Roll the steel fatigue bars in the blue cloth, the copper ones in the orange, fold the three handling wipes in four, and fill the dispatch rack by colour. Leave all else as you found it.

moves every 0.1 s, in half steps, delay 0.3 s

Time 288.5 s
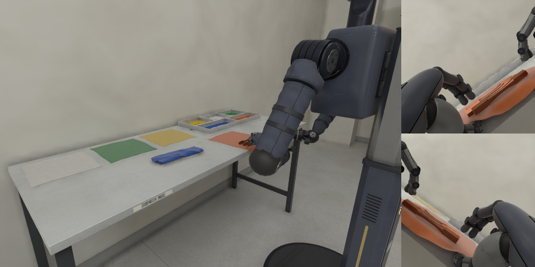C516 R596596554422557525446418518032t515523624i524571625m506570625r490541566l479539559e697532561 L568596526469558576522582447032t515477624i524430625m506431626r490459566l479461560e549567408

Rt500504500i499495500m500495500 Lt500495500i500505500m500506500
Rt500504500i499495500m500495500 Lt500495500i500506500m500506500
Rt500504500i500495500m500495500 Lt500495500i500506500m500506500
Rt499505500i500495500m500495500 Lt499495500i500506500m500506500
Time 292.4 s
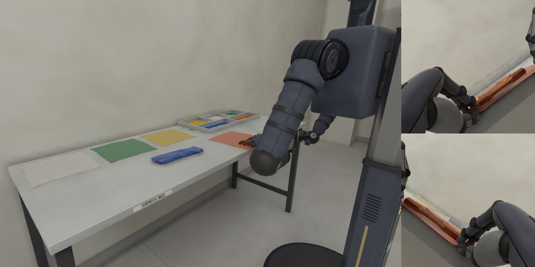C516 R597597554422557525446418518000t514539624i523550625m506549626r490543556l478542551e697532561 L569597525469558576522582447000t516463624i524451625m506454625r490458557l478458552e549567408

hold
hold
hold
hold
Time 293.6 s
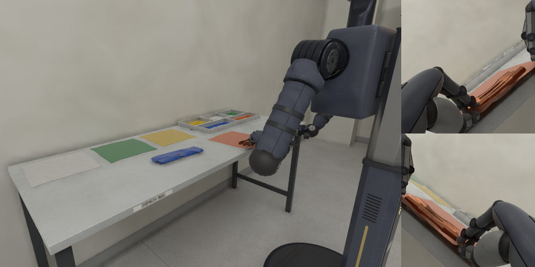C516 R596595555431569523435427522000t514539624i523550625m506549626r490543556l478542551e700527562 L568594525473569567526573436000t517463624i524451625m506454625r490458557l478458552e548567407

R492490509495500479500m500492496e492468516 L492488509478500491500t499493498
R489490508493500478500e485470516 L490488510478500491500t499492497
R487490510493500478500t502517494i497492497m500491495e482470516 L488490511478500491500t499490497i498506498m499504498r500499499l501500499
R487492510493500478500t502518494m499490495e476468518 L488494511478500491500t500489496i498507497m499505497
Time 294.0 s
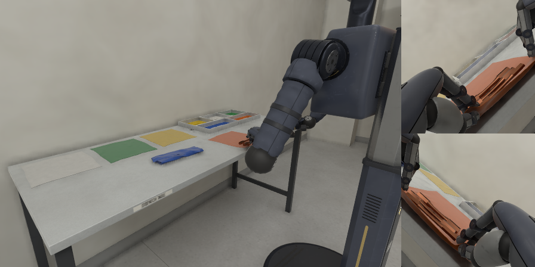C516 R595592557443580519424440525000t514539625i524549625m505549626r490543556l478542551e701522564 L566592527477580555530560426000t517462624i524451625m506454625r490458557l478458552e546566410

R487494510493500478500t502519493i497491497 L488494514478500491500t500487495i498508497m499506497
R487496512492500476500m498489494 L488496514478500491500t500486495i497509497
R487498512492500476500t501520492i497491496 L488498514476500491500t500484494i497509496m500507496
R485498513492500476500 L487500512476500491500
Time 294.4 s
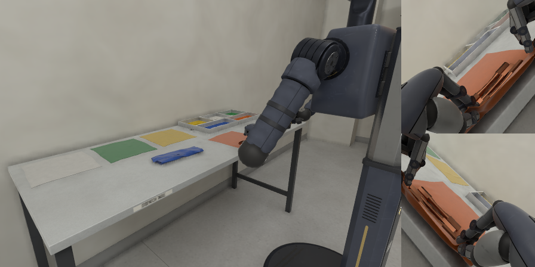C516 R592591558457589514415455528000t515540625i524549625m508549626r490543556l478542551e697515568 L564591529483589542534545417000t517462624i524451625m506455624r490457556l478458551e541564416

R485500513491500474500 L485500513476500491500e478486544
R485500513491500474500e446454515 L486500515476500491500t500483494i497508497
R487502512492500476500e453462510 L488500514477500492500
R488502511493500478500e453466507 L488500511478500491500
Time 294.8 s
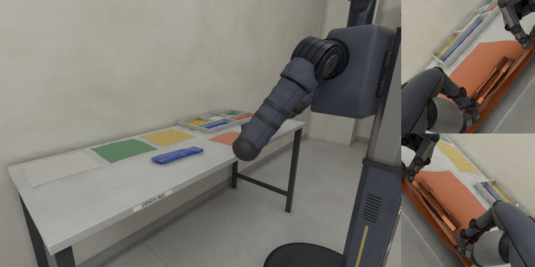C516 R590591561473596509409472530000t515540625i525549625m506549626r490543556l478542551e688507572 L562591531490596526536528411000t517462624i524452625m507456624r490457556l479458551e538562425

R490502510495502479500e456470505 L489502508481500491500
R490502507496502481500e462476503 L489502508482500493500i496509496
R490504507494500482500e460476503 L489504508484500495500
R492506509495500484500e457474499 L490506507484500495500e496498515
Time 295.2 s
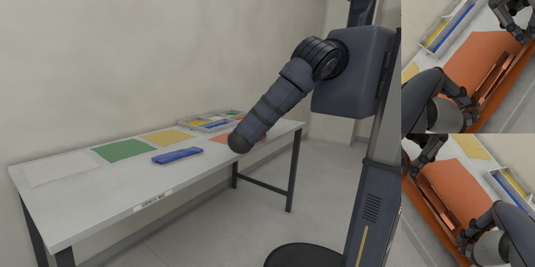C516 R587592563490599503405490531000t515540625i525549625m506549626r490543556l478542551e677498575 L560591533497600509537510408000t517462624i525451625m507456624r490457556l479458551e534560434

R493504508497500485500e462476499 L490506507486500495500e498492521
R495502506497500490500e473484497 L492502506489500496500
R500502503498500494500 Le498496511
L497502500
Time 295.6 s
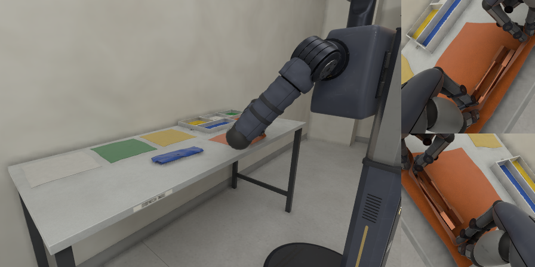C516 R586592564503600499405503531000t515540625i525549625m506549626r490543556l478542551e668493575 L558592535501600497537497407000t517461624i524450626m507455624r490457556l479458551e534558440

hold
hold
hold
hold
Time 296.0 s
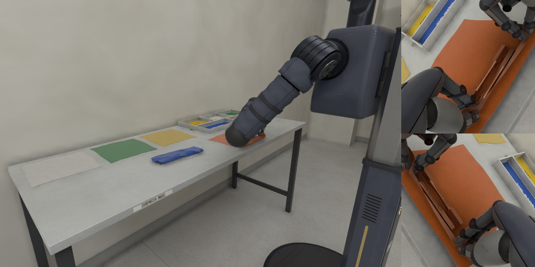C516 R585592565506600498405507531000t515540625i525549625m506549626r490543556l478542551e664490575 L558592535503600494537493407000t517461624i524450626m507455624r490457556l479458551e533557443

hold
hold
R501502502
R501502504499500498500t501516494i497494497m499492495r500500501l500500501e500504500 L494502499498498501500t499487495i498508497m499503497r499500501l500500501
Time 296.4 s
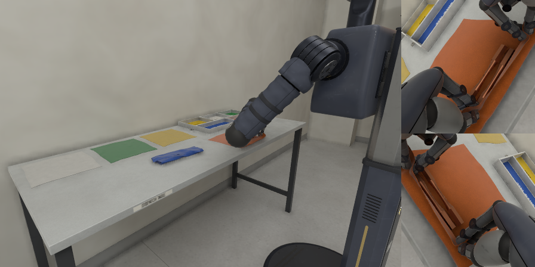C516 R585592565506600498405507531000t515540625i525549625m506549626r490543556l478542551e664490575 L558592535503600494537493407000t517461624i524450626m507455624r490457556l479458551e533557442

R499504506t501504498i499503500m500502498r500499504l500500503e500508500 L491502502t499497498i499499499m500494499r499500503l500501502
R498504507500502497500t500493499i501514501m500513499r500498508l501498506e497506500 L488502504497500500500t498507500i500488501m501485501r500502508l501502505
R496502508t500488500i500514500m500514499r500499505l501498507e497508500 L489502506t497510501i500487501m499483502r500502508l501502507
R493500508t499487500i499513499m500513499e504510502 L491500504t497512501i499487499m499483501
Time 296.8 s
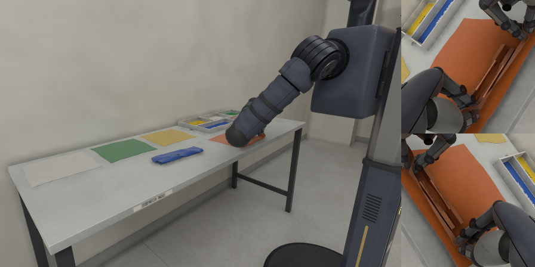C516 R585592565507600497405508531000t515540625i525550625m506549626r490542557l478542552e664490575 L558592535503600493537492408000t518461624i525449626m507454624r490457556l478458551e534557443

R495500506t500493501i499505500m500506500r500500502l500499503e504510499 L494500505t499506501i499495499m499492501r500501503l500501504
R495500506500500503500i499501500m500501500e507512502 L495502506504500502500t500502500m500498500l500500502
R495502506501500504500r500500502e510518500 L493502508i500501500m500501500l500500501
R492500509r500500502e510516500 L490500507504500502500t500499500
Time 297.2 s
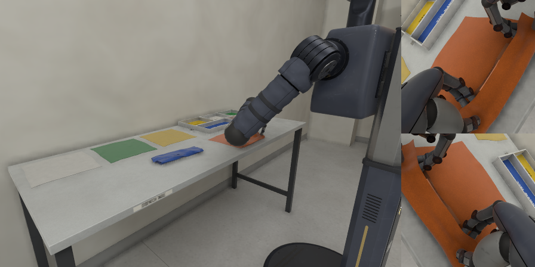C516 R584593567508600498405509531020t515530624i524565625m507565625r490541563l478539559e664492575 L555592537504600492537491408020t515471624i524436626m506436625r490459565l479461558e533556444

R490502507501500504500e510520500 L490500507504500502500
R492500506501500504500e510518500 L492500506504500502500
R493500508502500506500e507518500 L492500506504500502500
R493498510502500506500e507512500 L489500508506500501500
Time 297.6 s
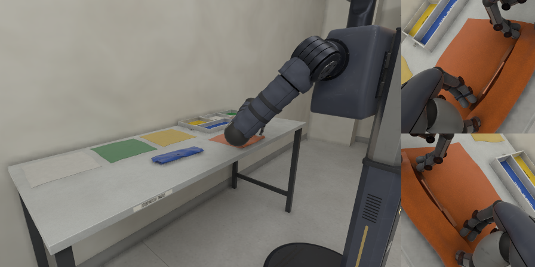C516 R582593569506600498405506531021t515529625i524565625m507564625r490541565l478539560e666495575 L554593538502600494537494407021t515471624i524436625m506435625r490460566l479461560e533556444

R490498510502500506500e507510500 L488500511506500501500
R488500511e497508500 L488500511504500502500
R488500511501500502500 L488498511504500502500
R485494513501500502500 L487494512
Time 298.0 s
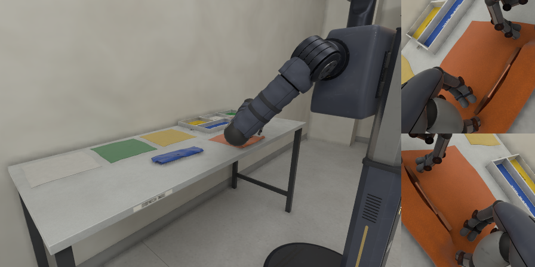C516 R580593571502600499405502531021t515529625i524565625m507564625r490541566l478539560e668498575 L551593540501600498537497407020t515471625i524436625m506435625r490460566l479461560e532556443

R482490513 L483490515
R483488515 L482486516
R485484516 L482484516
R483482515 L486484515
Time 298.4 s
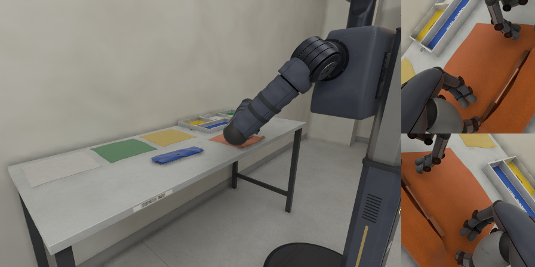C516 R577592573500600500405500531021t515529625i524565625m507564625r490541566l478539560e666499575 L549592543500600500537500407020t515471625i524436625m506435625r490460566l479461560e532556444

R488486511 L490486513
R494492505 L493492508
R498496501
hold
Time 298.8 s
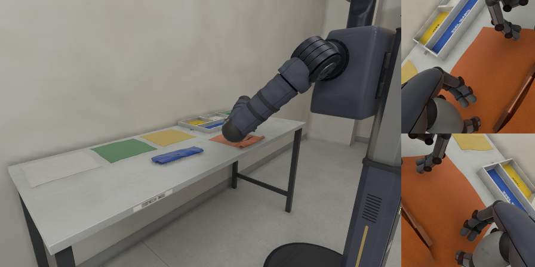C516 R574589576500600500405500531021t515529625i524565625m507564625r490541566l478539560e663495575 L545589546500600500537500407020t515471625i524436625m506435625r490460566l479461560e531554447

hold
R486502511500502500500t500496500i500504500m500504500 L486502508500496500500t500504500i500496500m500496500e502488503
R472504523500506500500t500488500i500512500m500513500e478516497 L470504517500494500500t500513500i500487500m500488500
R463504530500508500500t500485500i500515500m500515500e476522495 L459504525500492500500t500515500i500485500m500485500
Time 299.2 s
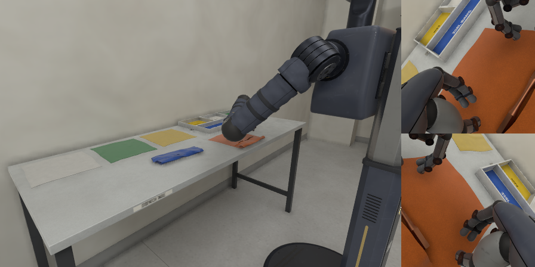C516 R573588577500600500405500531021t515529625i524565625m507564625r490541566l478539560e662494575 L544588547500600500537500407020t515471625i524436625m506435625r490460566l479461560e530553448

R459506533500508500500e462514493 L455506526500490500500t500512500
R455502536501510502500e453504490 L451502528501490502500
R455506536500510500500e453508487 L451506528500490500500
R456504535500508500500e456520488 L454502529500492500500i500499500
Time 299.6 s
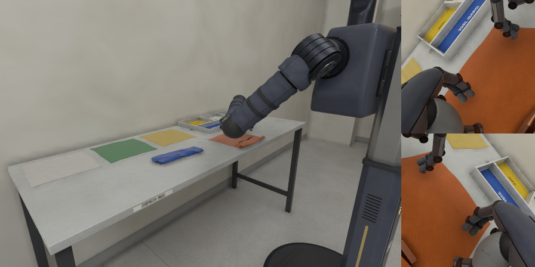C516 R567589582500600500407500536045t515517625i524577625m507577625r490541566l478539560e658497574 L538589551500600500542499409045t515483625i524423625m506423625r490460566l479461560e531551450

R461506531501508502500e469528488 L461506524500492500500
R471506524503506500500e477526489 L470506520501494502500
R480506517502504499500e478518491 L480506513501496502500
R488508511500502500500e485514493 L486508508
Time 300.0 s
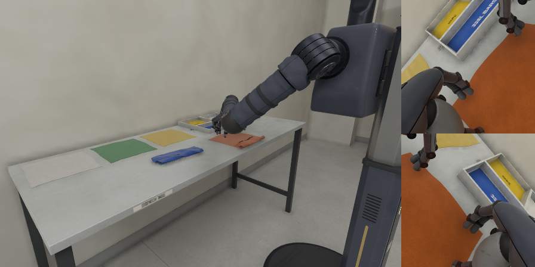C516 R557590589500600499409501542052t515513625i524580625m507580625r490541566l478539560e648499571 L528590557500600499548499412052t515487625i524420625m506420625r490460566l479461560e530548455

R492510506e491508494 L491510504
R494510505 L494510502
R495512504 L497514502
R497514502 L497516502
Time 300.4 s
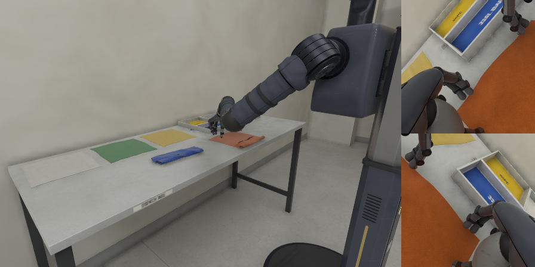C516 R553592593500600500410501544052t515513625i524580625m507580625r490541566l478539560e643503569 L523592560500600500550500413052t515487625i524420625m506420625r490460566l479461560e531547458

R497514502 L498514501
R498514501 L498514501
R498512501 L498512501
R498512501 L498510501
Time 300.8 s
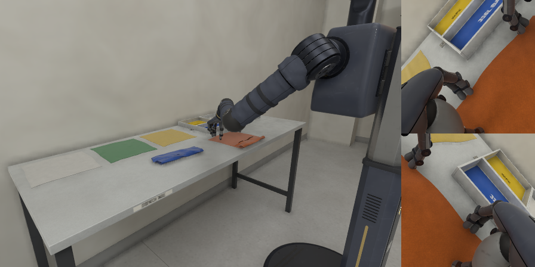C516 R552595593500600500410500544052t515513625i524580625m507580625r490541566l478539560e642505568 L522595560500600500550500413052t515487625i524420625m506420625r490460566l479461560e532547458

R498510501 L498508501
hold
R500506500 L499506498
Rm500501500
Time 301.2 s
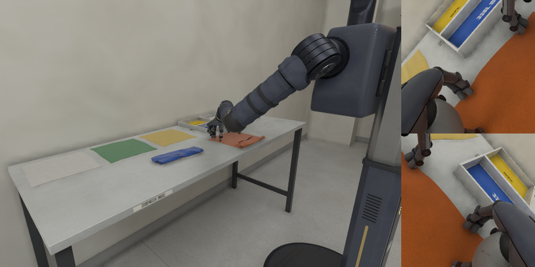C516 R552597594500600500410500544052t515513625i524580625m507580625r490541566l478539560e641508567 L522597561500600500550500413052t515487625i524420625m506420625r490460566l479461560e532548458

hold
Rt500506499i500496500m500497500 Lt500495500i500504500m500504500
Rt500513500i500488500m500489501 Lt500488500i500512500m500512500
Lt500488500
Rt500511500i500488500m500488500 Lt500488500i500512500m500512500
Rt500510500i500495500m500494500 Lt500490500i500506500m500505500
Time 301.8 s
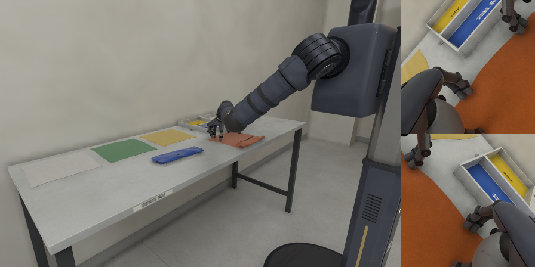C516 R552597594500600500410500544051t515513625i523580625m507579625r490541566l478539560e640508567 L522597561500600500550500413051t515487625i524420625m506421625r490460566l479461560e533548459

Rt500504500i500495500m500494500 Lt500495500i500506500m500505500
Rt500505500i500496500 Lt500494500i500505500m500503500
Rt500504498m500498499 Lt501493498i499504499m500503499
Rt501511497i499494499m499495498r500500498l501501498 Lt501486496i499508498m500506498r500500497l500500497
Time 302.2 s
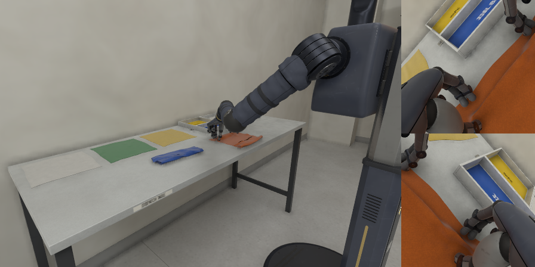C516 R552597594500600500410500544025t515526625i524566626m507566625r490541566l478539560e640508567 L522597560500600500550500413026t515474625i524433626m506434625r490460566l479461560e533548459

Rt501517495i499492497m499492497r500500497 Lt501484495i498509497m499508497l501500497
Rt501513497l501501497 L497506500t500490497i499506498m500505498r500500497
Rt500507498i499496499r500500497 Lt500498500i499502500m500502500r500500497l501499497
Rt500500501m500499500r500500497l501500498 Lt500504502i500499501m500499502
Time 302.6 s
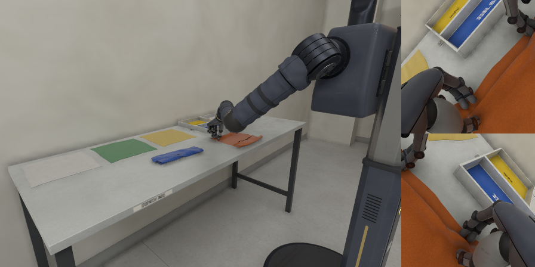C516 R552597594500600500410500544015t516532623i524562625m506562625r490541565l478539559e640508567 L522597561500600500550500413013t516467624i524438625m506439624r490460565l479461559e533548459

Rt499497501i500500501m500501501l500500498 Lt500505502m500498502r500500497
Rt499496501r500500497l500500498 Lt500504502m500499501r500499498l500499498
Rt499496501l500500498 Lt499503501
Rt500496501m500501501r500501499l500501499 Lt499503501i501499501r500499500l500500501
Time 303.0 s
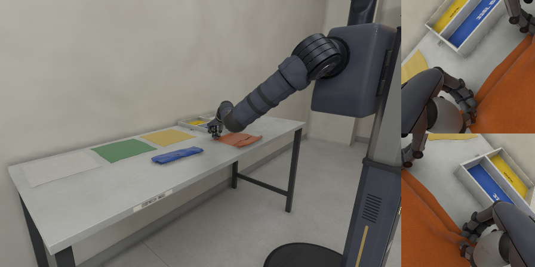C516 R552598594500600500410500544000t516542621i523558624m506557623r490541562l479540556e640508567 L522598561500600500550500413000t516458622i523443624m506443623r490460561l479460555e533548459

Ri500501501r500501501 Lr500500502
R501504502t500497501r500500502l500500502 Lt500503501r500500503l500501503
Ri500502501r500500503 Lt500503501r500500503
Rl501499503 Ll500501502
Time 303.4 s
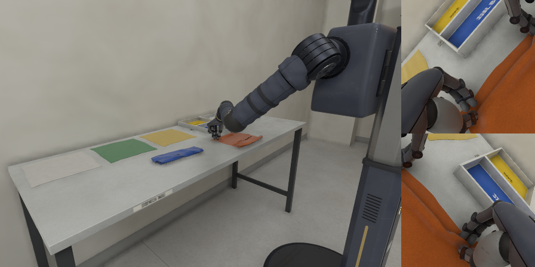C516 R552598594500600500410500544005t515537623i523557624m506558624r490541559l478540554e640508567 L522597561500600500550500413004t515462623i523443624m506443624r490459560l479459554e533548459

Rr500500502 Lr500500502
hold
Rt500504500i500499500m500498500 L499504498495500496500t500503501i500498501m500498501l500500501
Rt501510498i500497499m500496499r500500499l500500499 L499502496486500491500t500508501i500493501m500493501r500500501l500500502
Rt501515495i499494498m500493497r500500497l500500498 L501500494480500490500t500511501i500489501m500489501r500500502
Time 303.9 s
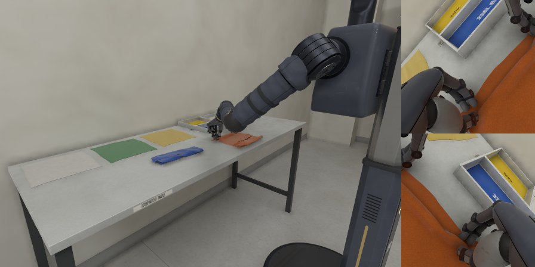C516 R552597594500600500410500544008t515535624i523557625m506558625r490541563l479540557e640508567 L522597561500600500550500413006t515463624i524443625m506442624r490459563l478461557e533548459

Rt501513495i499493498m500493497 L501500494480500490500t500511500i500489500m500489500
Rr500500497l501501498 L501500494485500493500t500507500i500490500m500493500
Rr500500497l501501498 L501500492492500496500i500492500
Rt501511496i499493498l500501498 L501502492496500498500
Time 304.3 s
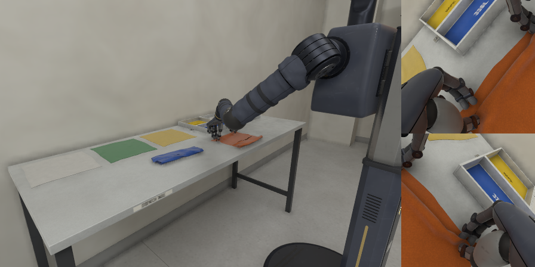C516 R552598594500600500410500544000t516541623i523556624m506555624r490541562l479540556e640508567 L522597560505600492550491414018t515470625i524438625m506436625r490459565l478461559e532545462

Rr500501497l500500498 L501502494i500496500
Rm500495498l500500498 L501504494500498500500
Rt501512495l500501498 L501504494505498504500i499499500
Rr499501499 L499506496510500507500i499501500
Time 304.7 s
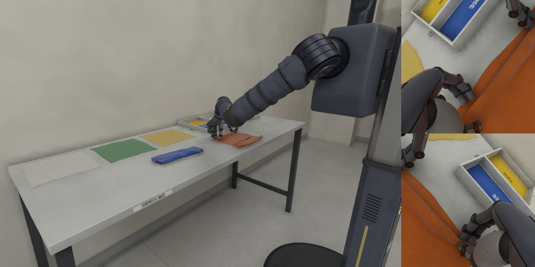C516 R552597594500600500410500544000t516541623i523555625m506554623r490541559l479541553e640508567 L523596558508599486549483414033t515477625i524428625m506430625r490459566l478461559e532544464

Rm499495498 L500508497517500510500i499502500
L502510496518500511500i500502501
L502508496518500511500i500502501
L500508497512500506500i500502500
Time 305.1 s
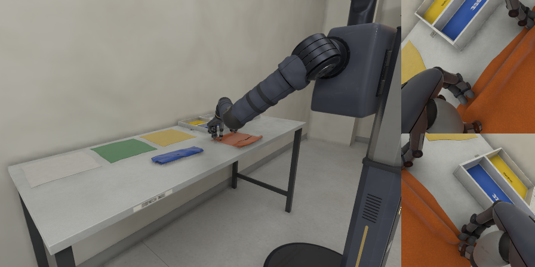C516 R552597594500600500410500544000t516541623i524555625m507553624r490542556l478541551e640508567 L523597558506599490550488414034t515477625i524426625m506430625r490459566l478461559e532546461

L500506497504500502500i500502500
hold
hold
Lt500499500i500502500m500501500
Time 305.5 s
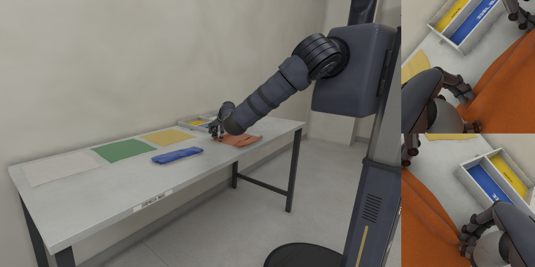C516 R552597594500600500410500544000t515541623i524554625m506553624r490542556l478542551e640508567 L523597557499600503550503414033t515477624i524429626m506430625r490459566l478461559e532550454

L498508501502500503500t500495500i500506500m500505500
L500506503505500504500i500506500
L500508503507500502500i500506500m500505500
L495508504507500502500t500495500i500507500m500505500
L495508504505500504500i500506500m500505500
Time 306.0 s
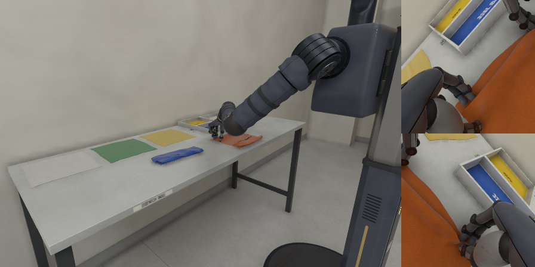C516 R552597594500600500410500544000t515541623i523554625m506553624r490542556l478542551e640508567 L523597557498600503550504414029t515476624i524432626m506431625r490459566l478461559e532550454

L497510502505500504500t500495500i500507500m500505500
L498510504t500495500i500507499m500505500
L497510502502500503500t500495500i500507499m500505500
L497510502t500495500i500506500m500505500
